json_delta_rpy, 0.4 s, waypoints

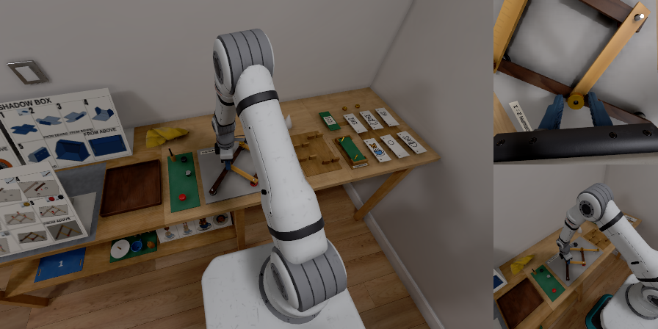R 572 71 52, 0 0 -100, -99 17 0, 38. Base. Head -14 53. Camera -4 132 803, 58 -14 -80, -24 -97 0

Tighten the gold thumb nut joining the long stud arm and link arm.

{"arm": {"position": {"x": 0.1, "y": 0.4, "z": 0.5}, "rotation": {"roll": 0.0, "pitch": 0.0, "yaw": 56.0}}}
